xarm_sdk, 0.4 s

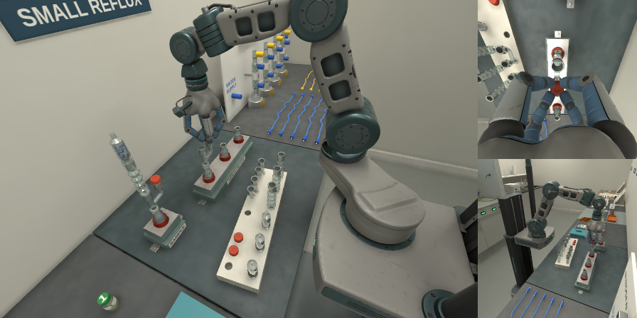R 558 -55 220, 0 0 -100, 72 -69 0, 21, tips 0 -20 156, 20 0 157, 0 19 157, -20 0 157. Base. Camera 193 390 604, 38 -65 -66, -89 -45 -7
arm.set_servo_cartesian([557.9, -54.8, 220.1, -179.7, 0.0, 46.1])
arm.set_gripper_position(110)
arm.move_thumb(0.0, -20.3, 156.5)
arm.move_index(19.7, 0.0, 157.0)
arm.move_middle(0.0, 19.5, 157.2)
arm.move_ring(-20.0, 0.0, 157.1)
base.move(0.0, 0.0, 0.0)

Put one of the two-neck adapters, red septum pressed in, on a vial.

arm.set_servo_cartesian([558.2, -54.7, 211.6, -179.7, 0.0, 46.1])
arm.set_gripper_position(28)
arm.move_thumb(0.0, -5.6, 149.3)
arm.move_index(-2.9, 0.0, 144.5)
arm.move_middle(0.0, -3.1, 144.7)
arm.move_ring(2.5, 0.0, 144.5)
